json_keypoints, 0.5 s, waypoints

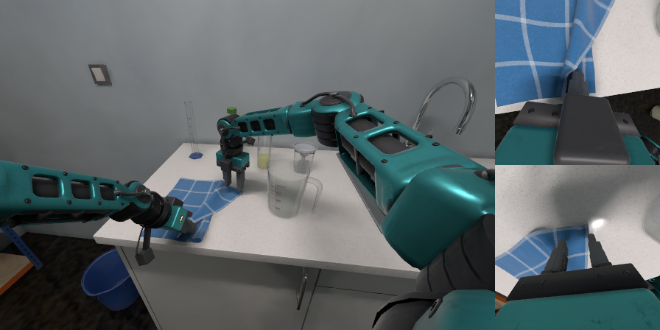R 573 -360 39, 2 -3 -100, -92 -38 0, 40. L 504 -167 20, 15 -53 -83, -84 -51 17, 0. Camera 111 -56 439, 68 -53 -51, -62 -79 0
{"right": {"points": [571.0, -356.0, 158.6, 600.9, -348.5, 38.8, 545.4, -371.4, 38.6]}, "left": {"points": [485.5, -103.1, 120.2, 495.6, -171.7, 21.8, 512.5, -161.5, 18.4]}}

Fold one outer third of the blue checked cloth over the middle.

{"right": {"points": [568.2, -358.4, 134.8, 597.8, -350.9, 15.0, 539.5, -364.9, 14.7]}, "left": {"points": [485.6, -103.3, 119.3, 495.5, -171.9, 20.8, 512.4, -161.7, 17.4]}}
